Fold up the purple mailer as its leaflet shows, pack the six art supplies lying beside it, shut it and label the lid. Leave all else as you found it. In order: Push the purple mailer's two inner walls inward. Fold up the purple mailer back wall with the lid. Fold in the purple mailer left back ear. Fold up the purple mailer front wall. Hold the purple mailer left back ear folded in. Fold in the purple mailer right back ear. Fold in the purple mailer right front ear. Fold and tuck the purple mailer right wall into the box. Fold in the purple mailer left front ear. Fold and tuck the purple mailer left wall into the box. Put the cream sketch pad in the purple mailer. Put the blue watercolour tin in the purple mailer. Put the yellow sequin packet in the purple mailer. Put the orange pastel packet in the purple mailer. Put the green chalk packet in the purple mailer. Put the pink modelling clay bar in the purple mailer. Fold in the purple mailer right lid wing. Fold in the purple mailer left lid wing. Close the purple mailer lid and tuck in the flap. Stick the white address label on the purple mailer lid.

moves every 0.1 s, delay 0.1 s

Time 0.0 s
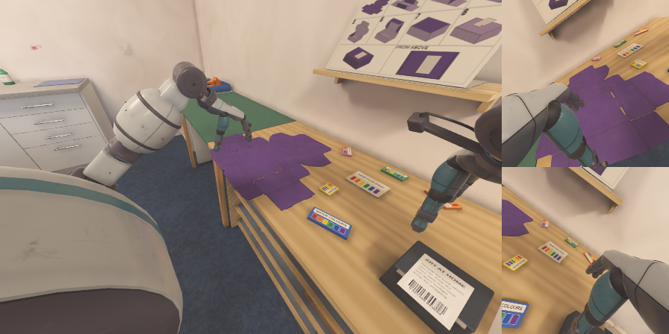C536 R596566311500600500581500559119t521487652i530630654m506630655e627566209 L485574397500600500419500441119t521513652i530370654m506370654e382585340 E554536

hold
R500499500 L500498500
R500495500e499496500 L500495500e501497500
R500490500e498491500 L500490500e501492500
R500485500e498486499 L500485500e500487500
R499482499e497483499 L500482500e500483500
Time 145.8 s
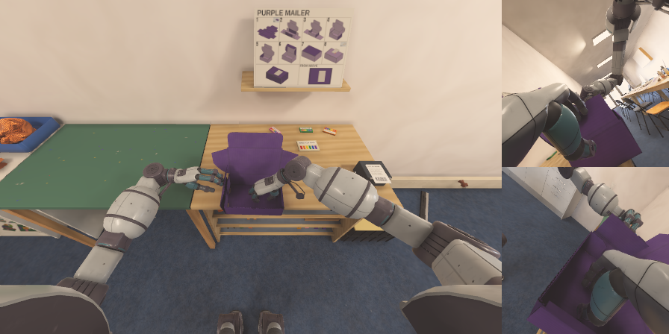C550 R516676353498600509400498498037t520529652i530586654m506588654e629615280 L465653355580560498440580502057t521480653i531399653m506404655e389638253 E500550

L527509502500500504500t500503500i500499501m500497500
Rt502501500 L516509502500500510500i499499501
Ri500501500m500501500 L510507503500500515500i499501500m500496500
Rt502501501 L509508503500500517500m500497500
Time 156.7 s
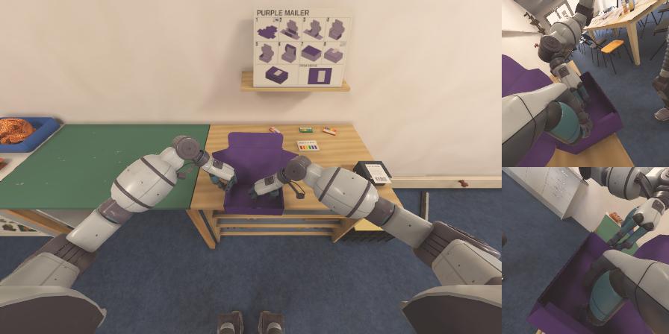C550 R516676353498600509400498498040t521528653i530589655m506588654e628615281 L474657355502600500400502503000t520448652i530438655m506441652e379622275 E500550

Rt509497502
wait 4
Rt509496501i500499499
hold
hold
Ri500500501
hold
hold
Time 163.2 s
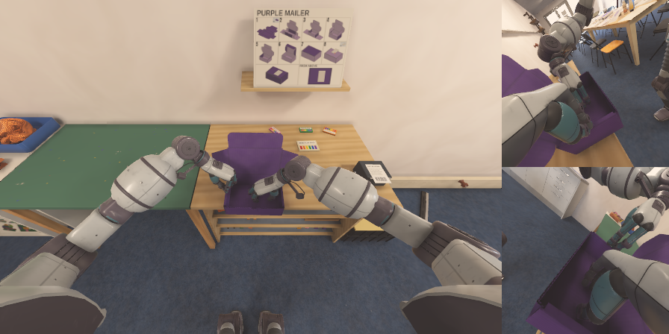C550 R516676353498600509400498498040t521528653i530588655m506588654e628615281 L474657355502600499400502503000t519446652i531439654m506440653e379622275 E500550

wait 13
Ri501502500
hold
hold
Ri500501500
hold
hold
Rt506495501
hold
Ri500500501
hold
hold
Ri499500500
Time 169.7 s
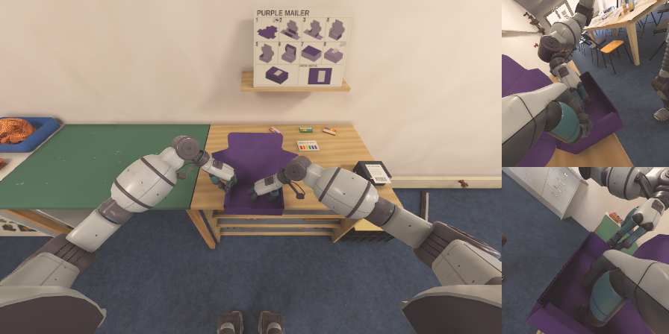C550 R516676353497600509400498498040t521527652i530588655m506588654e628615280 L474657355502600499400502503000t519446652i531439654m506440653e379622275 E500550

Rt507497502
hold
Rt507498502
Ri500500499
hold
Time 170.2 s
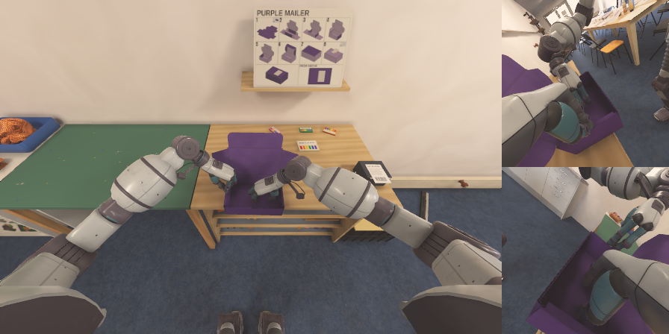C550 R516676353498600509400498498040t521528653i530588655m506588654e628615281 L474657355502600499400502503000t519446652i531439654m506440653e379622275 E500550

hold
Ri500500501
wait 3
Rt507496501i500501500
hold
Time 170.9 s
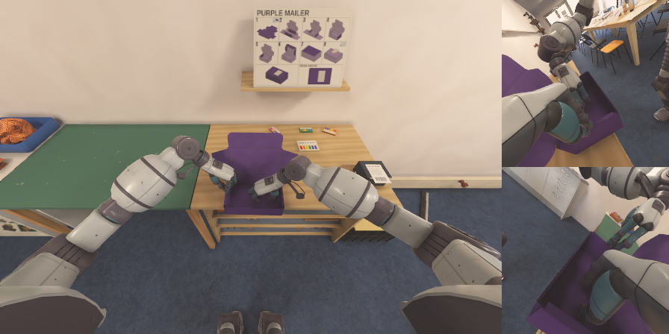C550 R516676353498600509400498498039t521528653i530588654m506588654e628615281 L474657355502600499400502503000t519446652i531439654m506440653e379622275 E500550

hold
hold
Ri500501500
hold
hold
hold
Ri500501500
hold
Rt506495501i500502500
hold
hold
Ri500501501
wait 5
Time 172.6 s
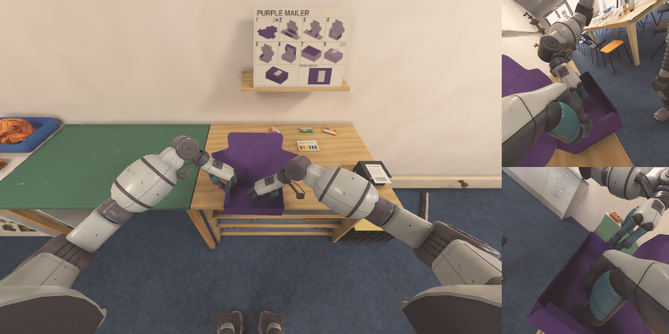C550 R516676353498600509400498498040t521528653i530588655m506588654e628615281 L474657355502600499400502503000t519446652i531439654m506440653e379622275 E500550

Rt507496502
hold
Ri500502500
hold
hold
Rt506495501
hold
hold
Rt506495501
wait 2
Rt506495501
Ri500500501
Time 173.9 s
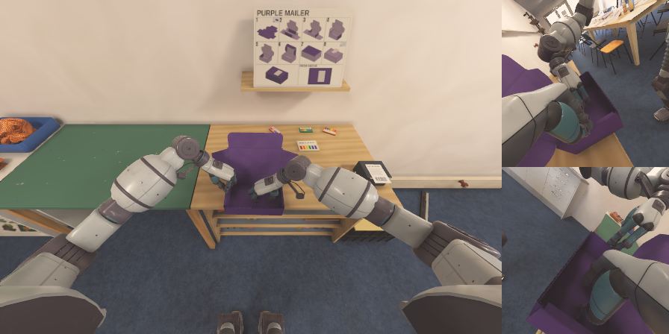C550 R516676353498600509400498498040t521528653i530589655m506588654e628615281 L474657355502600499400502503000t519446652i531439654m506440653e379622275 E500550

hold
Rt506495501
Ri500501500
hold
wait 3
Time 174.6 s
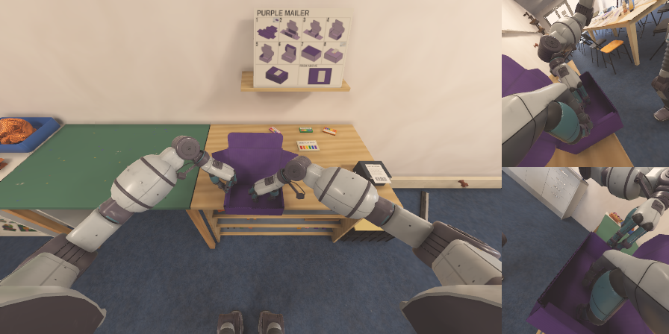C550 R516676353498600509400498498040t521528653i530588655m506588654e628615281 L474657355502600499400502503000t519446652i531439654m506440653e379622275 E500550

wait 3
Ri500501499
hold
hold
Ri500500501
Rt506496502i500499501
hold
hold
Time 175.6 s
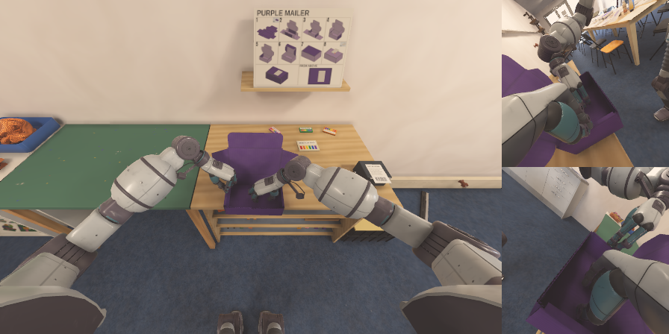C550 R516676353498600509400498498040t521528653i530588655m506588654e628615281 L474657355502600499400502503000t519446652i531439654m506440653e379622275 E500550

hold
hold
Rt506495501
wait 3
Ri501499499
hold
hold
Ri500501500
Rt506495500
hold
hold
Ri499500501
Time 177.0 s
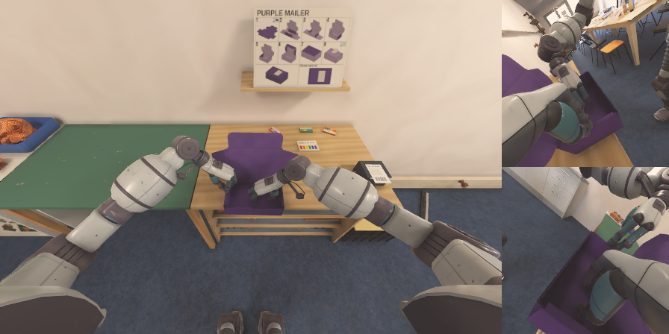C550 R516676353498600509400499498040t521528653i530588654m506588654e628615281 L474657355502600499400502503000t519446652i531439654m506440653e379622275 E500550

Rt506495502
Ri499501501
Rt506496502 L499507502
L497491502
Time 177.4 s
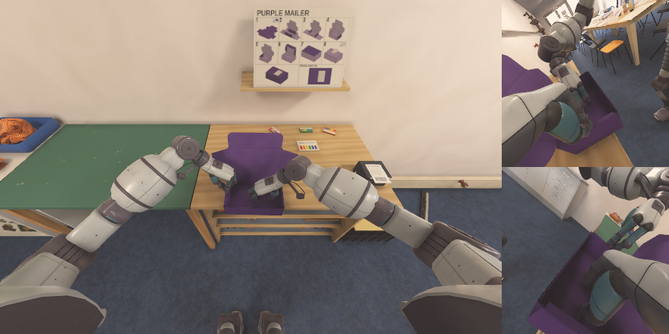C550 R516676353498600509400498498039t521528653i530587655m506588654e628615281 L474657355502600500400502503000t519446652i531439654m506440653e379622275 E500550

R501513500t506494501i500503500m500502500 L493471501
R496505507502499502500t506490501i500508500m500505500 L478464498502496498500t505479490i498513494m500503497
R489496517506498502500t506486501i500512500m500508500 L461475492502491494500t503501498i499496499m500489500
R479494529510495503500t502481500i500513500m500510500 L448490487501488491500t502521502i501480501m500480503
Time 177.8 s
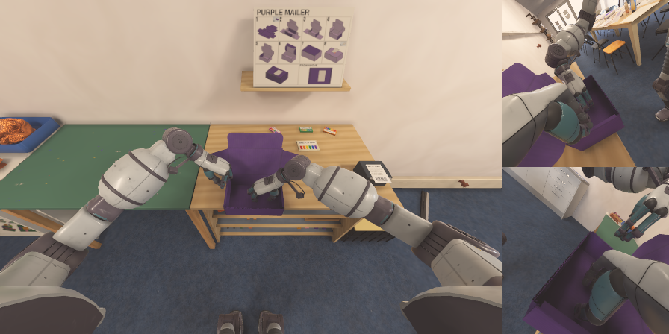C550 R515676354498599511400498497047t527524653i530592655m506591654e627615280 L468646353503600501400503499000t519446652i530438655m506439653e374618274 E500550

R471496538513494503500t497485500i500510500m500511500 L443493487501488490500t502523502i500480500m499477502
R476501530511495502500t495492499i500509500m500511500 L442496486501488491500t502520502i500482500m500484501e463481442
R489505514t495495500i500509500m500511500 L443497486501488491500i499491499e467480441
R499503516502499500500m500508500 L444496486501487491500
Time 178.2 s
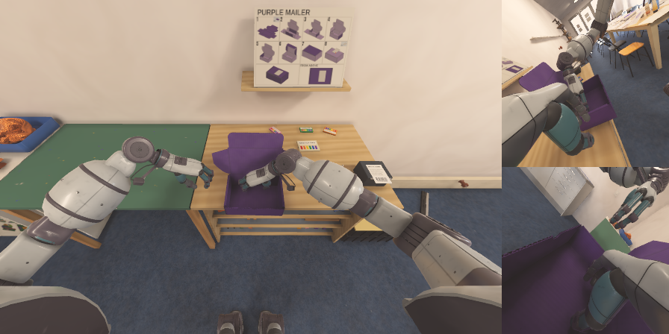C550 R506674367494597525401496490080t523507653i530607655m506606654e620617287 L445642348516598506403517481032t521468653i530416654m506415654e356609247 E500550

R501503530 L446496486502487491500i500498500
R500503537 L445498487502488491500t500501500
R499504532 L444500488501488491500
R499503526500499500500 L443498488501488491500
